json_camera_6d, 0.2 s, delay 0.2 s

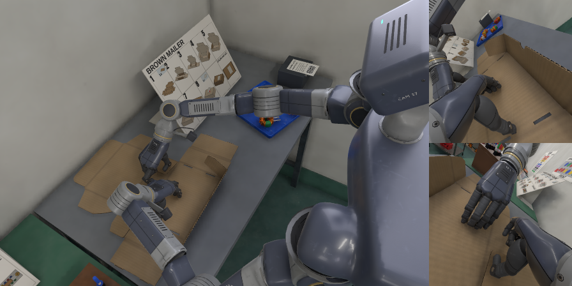R -190 114 1112, -1 73 69, -59 55 -59, 30, tips 17 15 107, 16 77 108, 6 43 74, -10 40 66, -22 39 59. L -144 200 1041, 6 64 76, -50 68 -54, 89, tips 17 8 124, 21 -97 126, 3 -96 124, -12 -99 122, -28 -99 105. Base. Camera 922, -6 -66 -75
{"right": {"position": [-0.190, 0.114, 1.112], "rotation": [0.806, 0.413, -0.423, -0.591, 0.550, -0.589], "gripper": 0.030, "thumb": [0.017, 0.015, 0.107], "index": [0.016, 0.077, 0.108], "middle": [0.006, 0.043, 0.074], "ring": [-0.010, 0.040, 0.066], "little": [-0.022, 0.039, 0.059]}, "left": {"position": [-0.144, 0.200, 1.041], "rotation": [0.867, 0.348, -0.358, -0.496, 0.684, -0.536], "gripper": 0.089, "thumb": [0.017, 0.008, 0.124], "index": [0.021, -0.097, 0.126], "middle": [0.003, -0.096, 0.124], "ring": [-0.012, -0.099, 0.122], "little": [-0.028, -0.099, 0.105]}, "base": [0.000, 0.000, 0.000]}

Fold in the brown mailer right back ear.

{"right": {"position": [-0.186, 0.098, 1.110], "rotation": [0.806, 0.415, -0.423, -0.592, 0.547, -0.592], "gripper": 0.030, "thumb": [0.016, 0.015, 0.107], "index": [0.016, 0.077, 0.108], "middle": [0.006, 0.043, 0.073], "ring": [-0.010, 0.040, 0.065], "little": [-0.021, 0.039, 0.059]}, "left": {"position": [-0.142, 0.212, 1.052], "rotation": [0.861, 0.346, -0.372, -0.505, 0.671, -0.543], "gripper": 0.087, "thumb": [0.015, 0.004, 0.125], "index": [0.021, -0.097, 0.125], "middle": [0.004, -0.098, 0.125], "ring": [-0.012, -0.099, 0.122], "little": [-0.028, -0.100, 0.105]}, "base": [0.000, 0.000, 0.000]}
